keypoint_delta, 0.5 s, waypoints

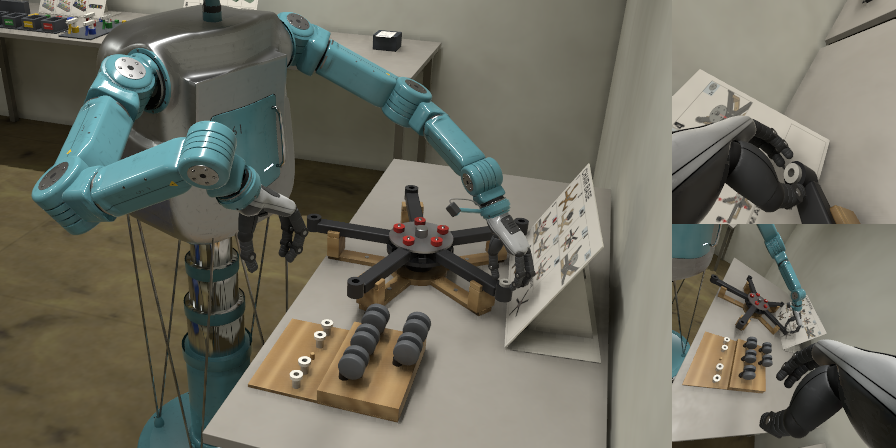R -88 572 1002, 0 100 0, 77 0 63, 46, tips 15 16 125, 23 77 125, 6 77 126. L 376 831 1381, 0 100 0, -67 0 74, 35, tips 15 -21 124, 24 -72 125, 6 -72 125. Base. Camera 941, 1 46 89, 100 -2 0

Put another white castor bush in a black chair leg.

Rt500500500i500500500 L438469482t500500500i500500500m500500500
